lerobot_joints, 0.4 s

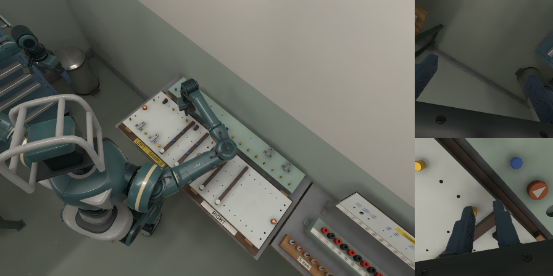R joints 90 44 -80 98 -89 100 16, 477 -205 43, 0 -2 -100, 61 -79 1, 24. L joints -1 121 21 111 126 -96 29, 339 362 195, 0 0 -100, 0 100 0, 110. Torso joints 255. Base. Camera -59 -402 1047, 40 6 -91, 34 -94 9
{"right_j1.pos": 90.3, "right_j2.pos": 43.8, "right_j3.pos": -80.2, "right_j4.pos": 97.8, "right_j5.pos": -89.1, "right_j6.pos": 100.5, "right_j7.pos": 16.2, "right_grip.pos": 22, "left_j1.pos": -0.6, "left_j2.pos": 121.4, "left_j3.pos": 21.3, "left_j4.pos": 110.6, "left_j5.pos": 126.5, "left_j6.pos": -95.7, "left_j7.pos": 28.6, "left_grip.pos": 100, "t1.pos": 254.8, "forward.pos": 0.0, "left.pos": 0.0, "turn_left.pos": 0.0}

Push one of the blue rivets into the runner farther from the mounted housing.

{"right_j1.pos": 91.2, "right_j2.pos": 30.3, "right_j3.pos": -82.0, "right_j4.pos": 81.8, "right_j5.pos": -91.0, "right_j6.pos": 98.6, "right_j7.pos": -3.2, "right_grip.pos": 22, "left_j1.pos": -0.7, "left_j2.pos": 121.1, "left_j3.pos": 21.1, "left_j4.pos": 110.9, "left_j5.pos": 126.2, "left_j6.pos": -95.4, "left_j7.pos": 28.8, "left_grip.pos": 100, "t1.pos": 257.7, "forward.pos": 0.0, "left.pos": 0.1, "turn_left.pos": 0.0}
